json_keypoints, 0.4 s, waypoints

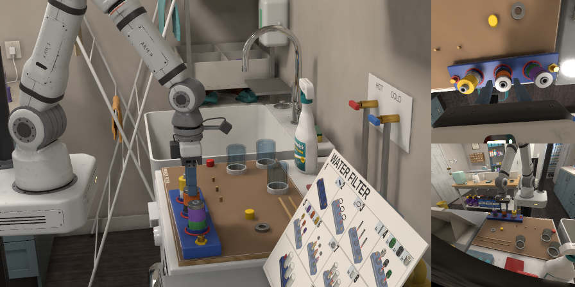R 439 -145 116, 0 0 -100, 8 -100 0, 46. Base. Camera 450 -1549 708, 3 94 -33, 100 -5 -3
{"arm": {"points": [438.8, -144.8, 236.0, 436.0, -112.2, 115.9, 441.5, -178.0, 116.0]}, "base": [0.0, 0.0, 0.000]}

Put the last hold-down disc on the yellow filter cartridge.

{"arm": {"points": [440.3, -145.7, 269.4, 437.5, -113.1, 149.3, 443.0, -178.9, 149.5]}, "base": [0.1, 0.0, 0.000]}
